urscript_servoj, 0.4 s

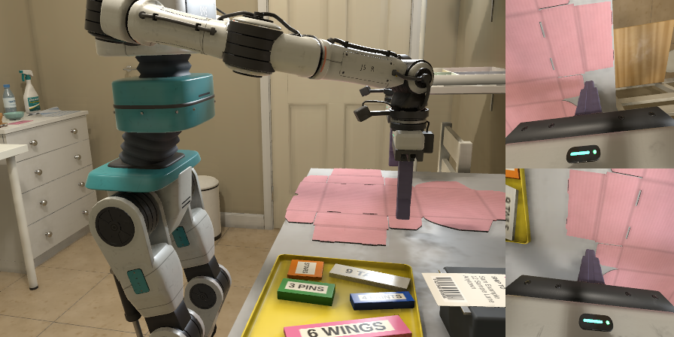R joints 76 20 -90 52 83 -79 35, 596 -184 44, 0 0 -100, 3 100 0, 0. L joints 72 21 -78 49 74 -83 26, 604 216 46, 0 0 -100, 1 100 0, 0. Torso joints 391. Base. Camera 508 -1043 361, -23 94 -26, 97 23 -4
servoj([1.3346, 0.3448, -1.5761, 0.9117, 1.4428, -1.3731, 0.6061]) # right
rq_move(255) # right
servoj([1.2549, 0.3713, -1.3656, 0.8585, 1.2962, -1.4473, 0.4591]) # left
rq_move(255) # left
set_torso([0.391])
set_base([0.000, 0.000, 0.0000])

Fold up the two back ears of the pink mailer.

servoj([1.3314, 0.3427, -1.5768, 0.9098, 1.4388, -1.3665, 0.6068]) # right
servoj([1.2543, 0.3647, -1.3686, 0.8505, 1.2911, -1.4412, 0.4504]) # left
rq_move(252) # left
set_base([0.000, 0.000, 0.0003])
